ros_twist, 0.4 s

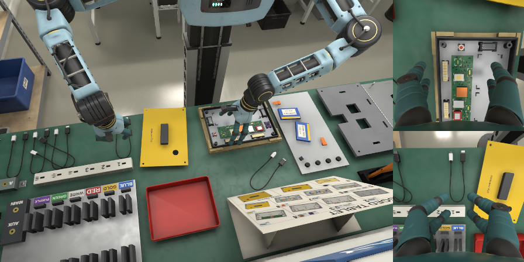R 361 -423 941, -25 -1 -97, -2 100 0, 31, tips 19 -24 131, 19 24 131, -19 24 131, -19 -24 131. L 365 -15 872, 0 -27 -96, -100 -1 0, 112, tips 19 66 131, 19 -66 131, -19 -65 131, -19 66 131. Base. Camera 797 -270 1631, -49 14 -86, 20 98 5

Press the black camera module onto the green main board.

right_twist: {linear: {x: 0.000, y: 0.000, z: 0.000}, angular: {x: 0.00, y: 0.00, z: 0.00}}
right_gripper: {position: 0.031}
right_thumb: {thumb_x: 0.000, thumb_y: 0.000, thumb_z: 0.000}
right_index: {index_x: 0.000, index_y: 0.000, index_z: 0.000}
right_middle: {middle_x: 0.000, middle_y: 0.000, middle_z: 0.000}
right_ring: {ring_x: 0.000, ring_y: 0.000, ring_z: 0.000}
left_twist: {linear: {x: 0.033, y: 0.049, z: 0.066}, angular: {x: 0.00, y: 0.00, z: 0.38}}
left_gripper: {position: 0.104}
left_thumb: {thumb_x: 0.000, thumb_y: -0.011, thumb_z: 0.000}
left_index: {index_x: 0.000, index_y: 0.018, index_z: 0.001}
left_middle: {middle_x: 0.000, middle_y: 0.015, middle_z: 0.001}
left_ring: {ring_x: 0.000, ring_y: -0.013, ring_z: 0.001}
cmd_vel: {linear: {x: 0.000, y: 0.000}, angular: {z: 0.000}}
